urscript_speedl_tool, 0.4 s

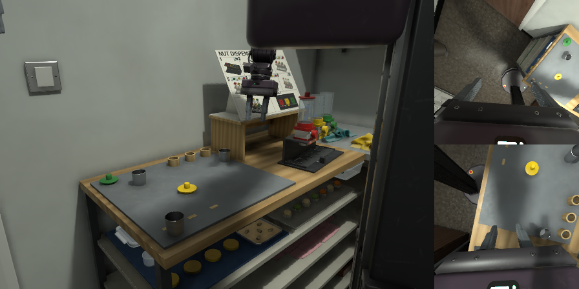R 124 202 946, -13 97 -22, -86 0 50, 41. L -365 -47 437, 0 100 0, 34 0 94, 110. Base. Camera 411, 0 30 96, 100 1 0

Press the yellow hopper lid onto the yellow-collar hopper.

speedl(in_tool([0.169, 0.121, 0.168, 0.06, -0.01, -0.21]), a=5) # right
rq_move(161) # right
speedl(in_tool([0.000, 0.000, 0.000, 0.00, 0.00, 0.00]), a=5) # left
rq_move(0) # left
set_base([0.000, 0.000, 0.000])
